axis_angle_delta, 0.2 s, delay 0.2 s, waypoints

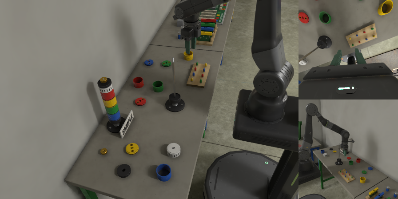R 429 -189 231, 0 1 -100, -32 -95 -1, 42. Base. Camera 200 856 911, 31 -66 -69, -94 -33 -10

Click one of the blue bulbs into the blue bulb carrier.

position: -0.2 -5.1 -7.6; rotation: -0.10 -0.01 -0.99 6.1; gripper: 3.7
base: 0.0 0.0 0.0
